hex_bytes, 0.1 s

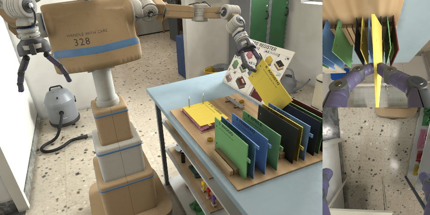R -408 284 799, 0 100 0, 94 0 34, 126, tips 0 -74 146, 0 74 147. L 372 422 1106, 23 70 -67, 94 0 33, 0, tips 0 6 144, 0 -7 146. Base. Camera 679, -5 46 89, 99 10 0

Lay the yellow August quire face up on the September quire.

8137FA8018008008000008008008008008008008087F87EC8047F9800FFF800800800800800800732807800
